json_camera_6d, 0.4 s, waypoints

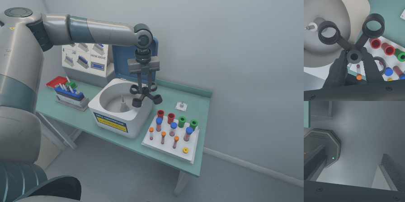R 535 73 221, 0 70 71, 94 25 -25, 128. L -34 -55 668, 1 70 72, 98 -16 15, 31. Base. Head 21 45. Camera 690, 0 -70 -71
{"right": {"position": [0.535, 0.073, 0.221], "rotation": [0.353, -0.665, 0.658, 0.936, 0.252, -0.247], "gripper": 0.128}, "left": {"position": [-0.034, -0.055, 0.668], "rotation": [-0.218, -0.698, 0.682, 0.976, -0.160, 0.148], "gripper": 0.031}, "base": [0.000, 0.000, 0.000], "head": [0.361, 0.789]}

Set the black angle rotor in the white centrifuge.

{"right": {"position": [0.535, 0.073, 0.221], "rotation": [0.353, -0.666, 0.658, 0.936, 0.251, -0.249], "gripper": 0.128}, "left": {"position": [-0.162, -0.074, 0.700], "rotation": [-0.385, -0.657, 0.648, 0.923, -0.274, 0.271], "gripper": 0.021}, "base": [0.000, 0.000, 0.000], "head": [0.360, 0.789]}
